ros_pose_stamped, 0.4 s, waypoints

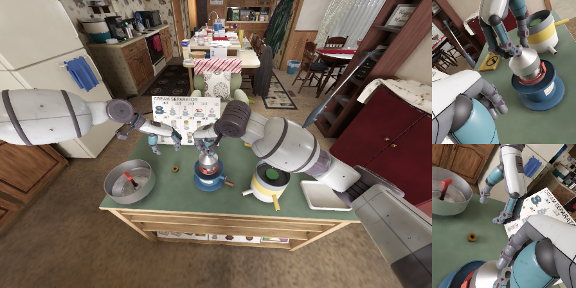R 608 42 994, 6 -3 -100, 64 76 2, 19, tips 22 37 153, 30 72 153, 5 80 155. L 654 228 963, 0 0 -100, -38 92 0, 60, tips 21 -18 153, 30 -98 154, 6 -98 155. Base. Head 0 45. Camera 191 0 1459, 71 0 -71, 0 -100 0
right_pose: {position: {x: 0.6077, y: 0.0424, z: 0.9940}, orientation: {x: 0.343, y: 0.939, z: -0.003, w: 0.032}}
right_gripper: {position: 0.0187}
right_thumb: {thumb_x: 0.0217, thumb_y: 0.0371, thumb_z: 0.1528}
right_index: {index_x: 0.0300, index_y: 0.0724, index_z: 0.1535}
right_middle: {middle_x: 0.0051, middle_y: 0.0800, middle_z: 0.1548}
left_pose: {position: {x: 0.6544, y: 0.2284, z: 0.9632}, orientation: {x: -0.194, y: 0.981, z: -0.001, w: 0.000}}
left_gripper: {position: 0.0601}
left_thumb: {thumb_x: 0.0212, thumb_y: -0.0175, thumb_z: 0.1530}
left_index: {index_x: 0.0297, index_y: -0.0978, index_z: 0.1544}
left_middle: {middle_x: 0.0061, middle_y: -0.0982, middle_z: 0.1546}
base: {forward: 0.0000, left: 0.0000, turn_left: 0.000}
head: {pan: 0.002, tilt: 0.784}

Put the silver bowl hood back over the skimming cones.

right_pose: {position: {x: 0.6079, y: 0.0420, z: 0.9892}, orientation: {x: 0.343, y: 0.939, z: -0.003, w: 0.032}}
right_gripper: {position: 0.0041}
right_thumb: {thumb_x: 0.0212, thumb_y: 0.0571, thumb_z: 0.1468}
right_index: {index_x: 0.0295, index_y: 0.0637, index_z: 0.1505}
right_middle: {middle_x: 0.0061, middle_y: 0.0670, middle_z: 0.1488}
left_thumb: {thumb_x: 0.0212, thumb_y: -0.0177, thumb_z: 0.1530}
left_index: {index_x: 0.0297, index_y: -0.0979, index_z: 0.1544}
left_middle: {middle_x: 0.0062, middle_y: -0.0988, middle_z: 0.1545}
